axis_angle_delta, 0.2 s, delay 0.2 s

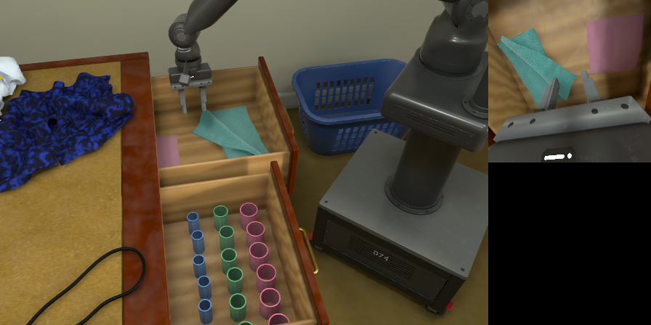R 597 421 138, -12 12 -99, 66 75 1, 44. Camera -87 1171 977, 39 -57 -73, -83 -56 0

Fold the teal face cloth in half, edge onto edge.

position: 2.0 -3.4 -6.5; rotation: -0.63 -0.73 0.26 10.1
